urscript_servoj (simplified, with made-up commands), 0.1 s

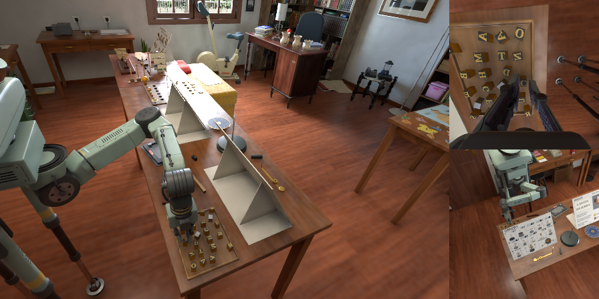R joints -25 104 81 118 -106 -91 -1, 560 -247 54, 0 0 -100, -100 7 0, 18. Torso joints 551. Base. Camera 457 -680 746, 37 71 -60, 90 -42 6
servoj([-0.4329, 1.8115, 1.4083, 2.0681, -1.8565, -1.5949, -0.0174])
rq_move(217)
set_torso([0.551])
set_base([0.000, 0.000, 0.0000])

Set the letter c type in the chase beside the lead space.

servoj([-0.4351, 1.8081, 1.4122, 2.0674, -1.8512, -1.5934, -0.0137])
set_base([0.000, 0.000, 0.0002])
